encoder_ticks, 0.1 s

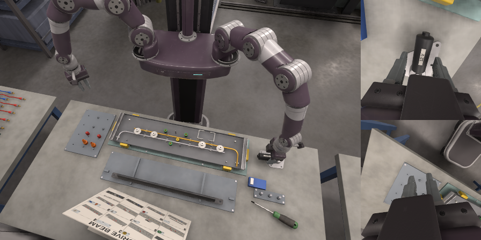R joints 72 24 43 92 0 22 72, 169 -525 163, -1 1 -100, -59 81 1, 24. L joints 38 67 15 76 -1 22 -129, 402 461 33, -2 -1 -100, -100 2 2, 55. Torso joints 883. Base. Camera 805 87 1015, -49 -8 -87, -12 99 -2
2870,2318,2534,3095,2044,2297,2869,24,2486,2812,2224,2912,2041,2303,577,55,883,0,0,2048

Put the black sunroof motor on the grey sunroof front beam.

2870,2318,2534,3095,2043,2297,2870,24,2486,2837,2226,2893,2040,2290,577,55,883,0,0,2048
